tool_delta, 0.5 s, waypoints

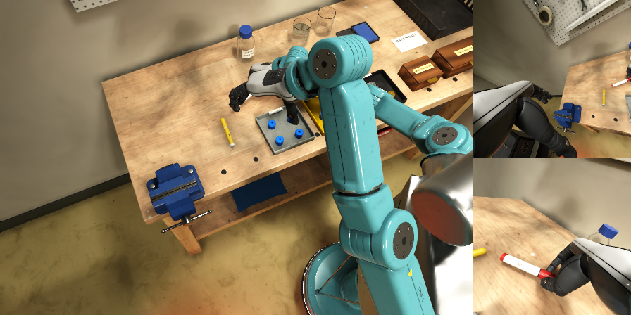R 34 993 788, -27 94 -21, -64 -1 77, 5, tips 16 32 124, 16 59 125, 7 45 63. L 41 556 386, 0 100 0, 93 0 -37, 96, tips 15 12 123, 21 -106 124, 4 -106 125. Camera 1919, -3 89 45, 100 3 0

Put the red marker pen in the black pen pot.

R463490394499462492495t502514496i501488496m500500500 L500500500
